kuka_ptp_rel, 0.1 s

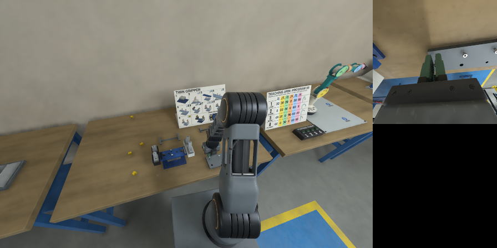R joints 11 31 127 2 22 -19, 404 -64 60, 0 1 -100, 10 -99 -1, 8. Torso joints 585. Base. Head -10 46. Camera 19 152 763, 68 -12 -72, -17 -98 0

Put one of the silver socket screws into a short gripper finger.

PTP_REL {A1 -1.45, A2 -1.18, A3 -2.10, A4 -0.11, A5 3.20, A6 0.69}
GRIP(0.0)
